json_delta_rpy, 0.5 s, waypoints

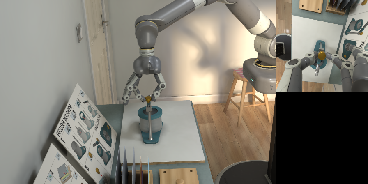R 666 294 1047, 3 10 -99, 100 6 4, 20, tips 0 -23 175, 30 95 176, 0 19 177, -30 95 177. Camera 715 1599 1668, -1 -91 -42, -100 4 -6

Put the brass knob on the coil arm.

{"arm": {"position": {"x": -0.6, "y": -1.2, "z": -3.3}, "rotation": {"roll": -0.4, "pitch": 0.4, "yaw": 0.4}, "grip": 0.03, "thumb": {"thumb_x": 0.0, "thumb_y": 22.0, "thumb_z": -9.1}, "index": {"index_x": 0.0, "index_y": 0.1, "index_z": -0.1}, "middle": {"middle_x": 0.0, "middle_y": -32.9, "middle_z": -16.2}, "ring": {"ring_x": 0.0, "ring_y": -0.1, "ring_z": 0.1}}}
